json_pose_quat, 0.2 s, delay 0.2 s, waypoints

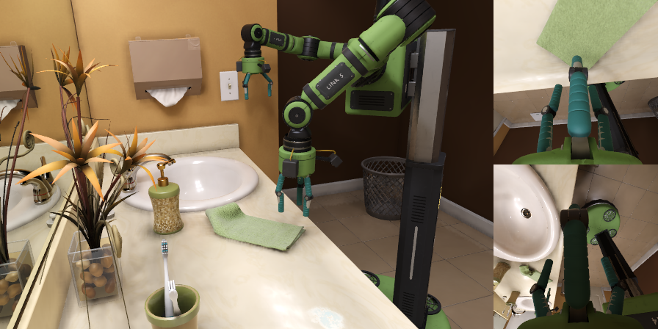R 496 43 1054, 0 0 -100, 0 -100 0, 102. L 124 539 882, 3 -1 -100, 92 -39 3, 56. Camera -198 1319 1272, 48 -82 -32, -87 -49 -4
{"right": {"position": [0.496, 0.043, 1.054], "rotation": [0.000, -1.000, 0.000, 0.000], "gripper": 0.102}, "left": {"position": [0.124, 0.539, 0.882], "rotation": [0.011, 0.835, 0.550, 0.011], "gripper": 0.056}}

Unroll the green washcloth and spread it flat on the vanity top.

{"left": {"position": [0.125, 0.558, 0.860], "rotation": [0.027, 0.736, 0.675, 0.027], "gripper": 0.048}}
